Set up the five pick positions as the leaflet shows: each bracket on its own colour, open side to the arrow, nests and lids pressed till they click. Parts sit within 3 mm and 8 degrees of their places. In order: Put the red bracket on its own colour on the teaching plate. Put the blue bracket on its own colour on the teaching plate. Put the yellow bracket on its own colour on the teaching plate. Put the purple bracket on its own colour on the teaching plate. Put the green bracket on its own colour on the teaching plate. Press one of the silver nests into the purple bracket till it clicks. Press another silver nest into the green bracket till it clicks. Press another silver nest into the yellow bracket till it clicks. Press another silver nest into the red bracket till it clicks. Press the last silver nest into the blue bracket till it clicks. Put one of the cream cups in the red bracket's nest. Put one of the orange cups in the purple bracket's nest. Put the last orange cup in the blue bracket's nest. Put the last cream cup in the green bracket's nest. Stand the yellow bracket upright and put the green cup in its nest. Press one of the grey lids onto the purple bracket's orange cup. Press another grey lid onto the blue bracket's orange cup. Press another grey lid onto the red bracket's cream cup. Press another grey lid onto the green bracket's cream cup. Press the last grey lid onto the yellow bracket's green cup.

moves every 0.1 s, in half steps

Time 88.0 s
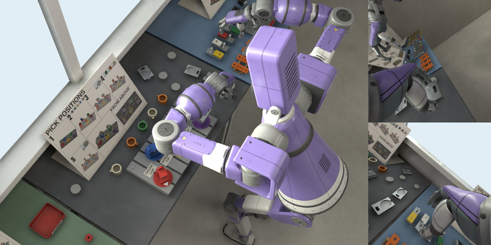C562 R555860541499600500407499537064t515507625i523586625m506586625r490540566e651813516 L547880482500600501454500411044t515483624i523424625m506424625r490458556e488829403

L457432476500470500500
L432456464500454500500
L412478455498442500500
L407494449498438500500
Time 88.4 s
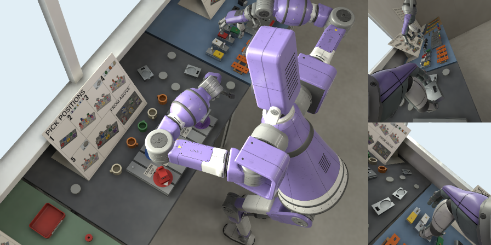C562 R555860541499600500407499537064t515507625i523586625m506586625r490540566e651813516 L532872473500600500489500401044t515483624i523424625m506424625r490458556e482824392

L403500447500436500500e482500421
L401502445500436500500e486498423
L399504443500436500500e492500427
L403504445498436500500e495502438
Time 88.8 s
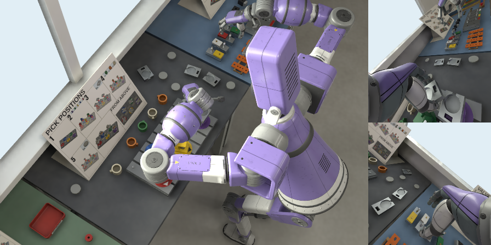C562 R555860541499600500407499537064t515507625i523586625m506586625r490540566e651813516 L511872462500600501535501406044t515483624i523424625m507424625r490458556e479824375

L407504447498436500500e499502446
L422510458498446500500e500504460
L442516469500460502500
L465520480500476502500
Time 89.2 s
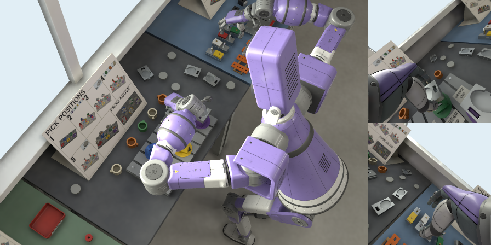C562 R555860541499600500407499537064t515507625i523586625m506586625r490540566e651813516 L495875453500600501566501425044t515483624i523424625m507424625r490458556e479826366

L484520491498490502500
L496516498498496500500
L500508500
hold
